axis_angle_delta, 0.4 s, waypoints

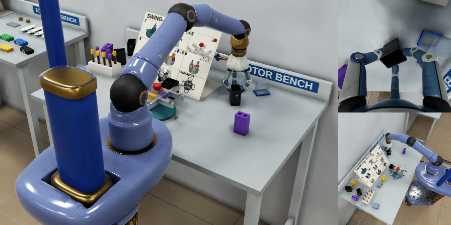R 662 -61 74, 1 1 -100, 91 -42 0, 42, tips 0 -29 146, 26 14 145, -24 16 146. Base. Camera -790 -745 943, 69 49 -53, 57 -82 -1

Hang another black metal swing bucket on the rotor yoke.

position: -0.6 0.3 2.2; rotation: 0.00 0.01 1.00 3.0; gripper: 2.7; thumb: 0.0 1.2 -0.4; index: -1.0 -0.5 -0.4; middle: 1.2 -1.1 -0.5
base: 0.0 0.0 0.0
